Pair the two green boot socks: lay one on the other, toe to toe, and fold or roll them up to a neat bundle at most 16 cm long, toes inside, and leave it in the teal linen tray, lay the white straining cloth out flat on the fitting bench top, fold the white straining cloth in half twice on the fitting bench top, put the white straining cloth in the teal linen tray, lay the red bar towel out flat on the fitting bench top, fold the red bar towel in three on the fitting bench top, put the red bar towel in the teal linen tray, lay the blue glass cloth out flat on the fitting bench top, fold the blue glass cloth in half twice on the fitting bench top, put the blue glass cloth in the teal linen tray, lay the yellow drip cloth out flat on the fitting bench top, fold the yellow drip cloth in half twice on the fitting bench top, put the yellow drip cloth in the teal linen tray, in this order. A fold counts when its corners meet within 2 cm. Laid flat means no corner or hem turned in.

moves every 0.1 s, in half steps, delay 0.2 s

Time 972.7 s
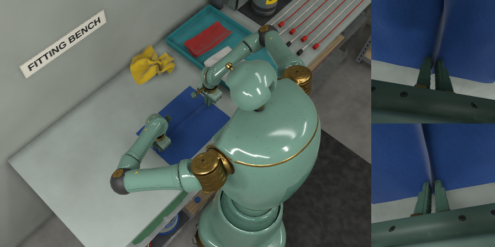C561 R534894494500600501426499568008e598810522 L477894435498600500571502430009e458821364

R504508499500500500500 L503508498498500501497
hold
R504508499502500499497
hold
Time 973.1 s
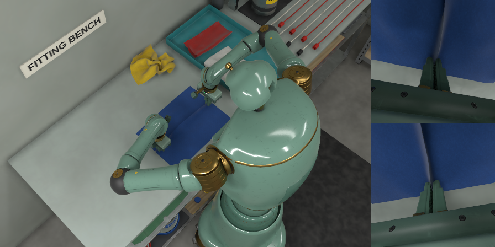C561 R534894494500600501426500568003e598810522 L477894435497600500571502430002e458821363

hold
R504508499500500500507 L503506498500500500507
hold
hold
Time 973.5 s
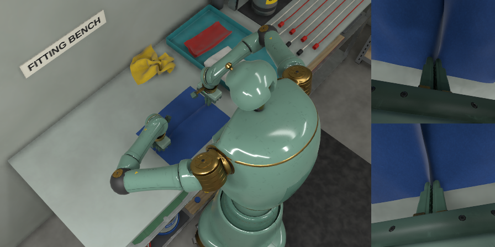C561 R534894494501600501426500568002e598810522 L477894435497600500571502430002e458821364

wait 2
R505498496 L505498496
R506488495 L505488496
R506474495 L503474498498502501500
R506464498 L504464499
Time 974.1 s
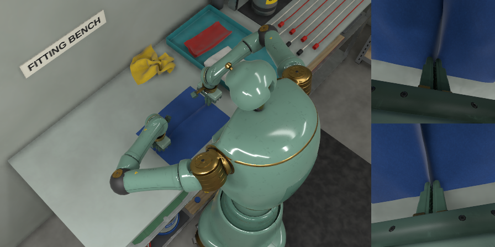C561 R534893494501600501427500568003e599810522 L477893435498600500572502430003e458820363

R503458498 L504460499
R500454497 L503456498
R502450496 L503452498
R504446495500500497500 L505450496499500498500
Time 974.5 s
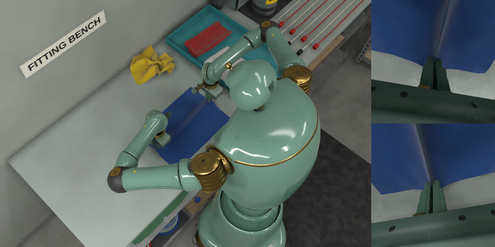C561 R534885494500600501427500568003e600805523 L477885435497600500571502430003e456816363

R505446494498500497500 L508448494496500498500
R507446492498500497500 L511444492496502498500
R513446490496500495500 L514444492496502498500
R515444486 L517444492495500496500
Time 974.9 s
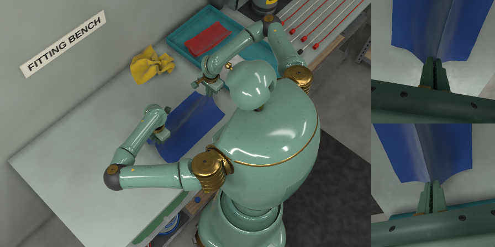C561 R534873493501600500427501568003e600798524 L477874434499600499571500429003e455810363

R517446482498500497500 L517448490495500496500
R517452482496502495500 L518452487
R518464481498502494500 L516462485496500495500
R521474482495500494500 L518470484494500495500
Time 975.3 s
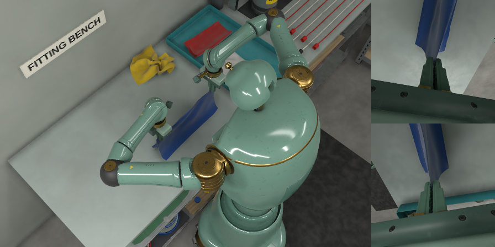C561 R537861490503600497427504568003e602790524 L480862432501600496570497429003e453802364

R526482478495500494500 L523476480494500495500
R531484472494500492500 L532478476492500493500
R538488464493500490500 L540482467492500493500
R540490460491500492500 L544486462492500493500
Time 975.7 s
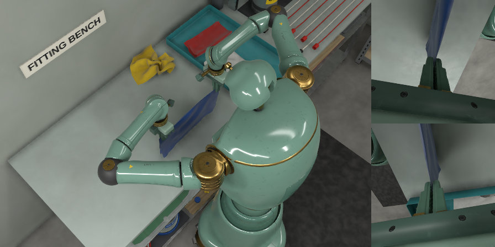C561 R541855487508600494428510568003e603785524 L484855429505600493570491429003e453797363

R542494459492500493500 L544490462492500493500
R543496460495500494500 L542494466492500493500
R535498466496500495500 L534498472495500494500
R525498476496500495500 L527500480496500495500
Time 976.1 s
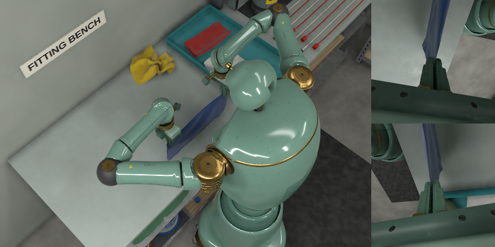C561 R550853479513598489428517567003e604784524 L492852421510599487569484430003e452794361

R515500486 L519500488
hold
R502502496
hold
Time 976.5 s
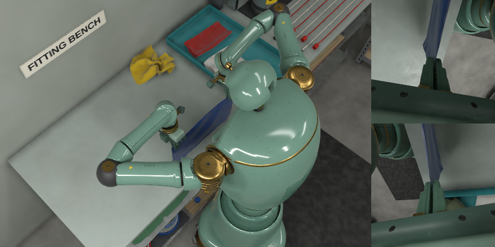C561 R554852475516598487429521567003e605783524 L496852417513598485569481430003e452793360

hold
hold
hold
R501502494 L506502501
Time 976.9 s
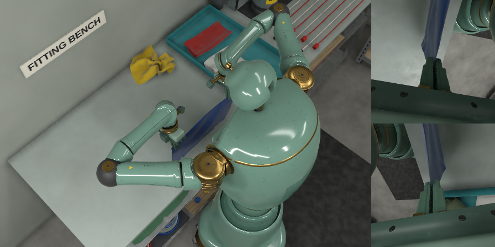C561 R554852475516598487429521567003e605783524 L496852417513598485569480430003e452793360

hold
hold
hold
hold
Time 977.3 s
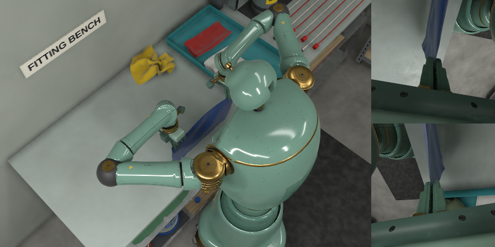C561 R554852475516598487429521567003e605783524 L496852417513598485569480430003e452794360

R502500496
hold
hold
hold
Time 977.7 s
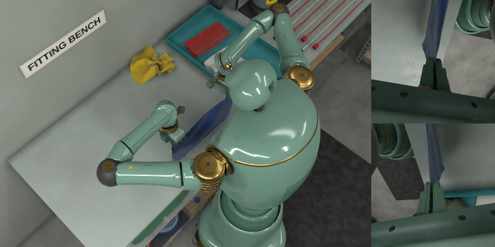C561 R554852475516598487429521567003e605783524 L496852417513598485569480430003e452794360

hold
hold
hold
R508500491499500498500 L511502494497500500500
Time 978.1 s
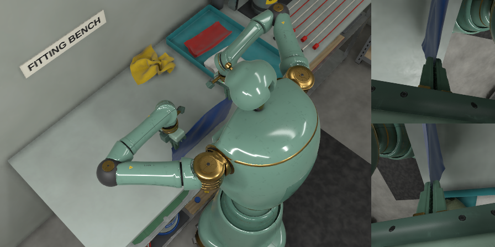C561 R554852475516598487429521567003e605783524 L496852417513598485569480430003e452794360

R516500485498500497500 L519502486496500498500
R523500478495500496500 L525500476496500495500
R527500470492500493500 L530498470495500494500
R531500464491500492500 L536500468492500493500
R535502464493500490500 L540500467490500493500
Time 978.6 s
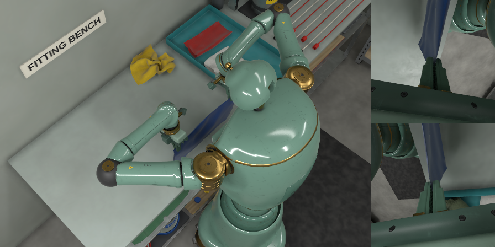C561 R556852473518597485429523566003e605783525 L499852414515597483569478431003e452794360

R537502462493500490500 L542502463490500490500
R537502460491500492500 L542502463491500492500
R536502461491500492500 L541504464491500492500
R536504461492500493500 L540506470491500492500
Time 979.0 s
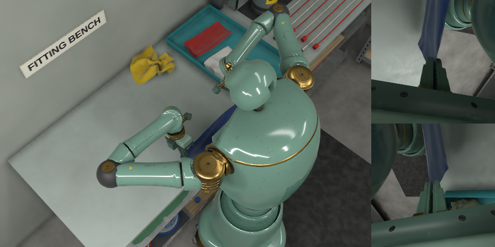C561 R563852466524595479431532565003e605784525 L506852407521595477567469432003e452794359

R536512461494500492500 L540514470491500494500
R534522462496500491500 L540522467491502494500
R530530467494498492500 L538528467494504495500
R526536475 L531530472498506497500
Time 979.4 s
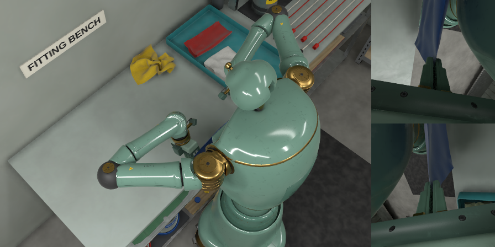C561 R570853458529592473433539563003e604786525 L513854401526592472566462436003e453797359

R522542486 L523538478e506542498
R518548491 L520544483
R511550494502498503500 L515548486503504500500
R503548498 L508550491504502502500
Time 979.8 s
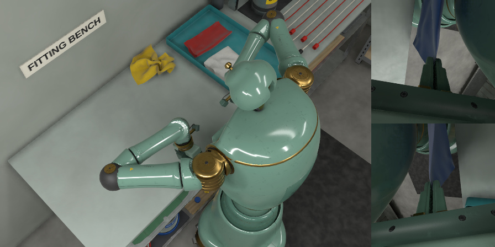C561 R574860454532590470435544562003e602793525 L517861398529591469565458437003e453804360

R494542502 L500544497
R490536507 L493534508
R482530516 L483528518
R474528525 L476526525
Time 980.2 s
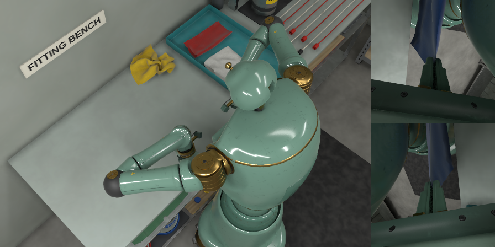C561 R574869454531590471434543562003e602800524 L518871396528591470564459435003e455811357

R466526531 L470522530
R462524533 L465518534
R464522532 L465518534
R468520531502500503500 L467520532502500503500
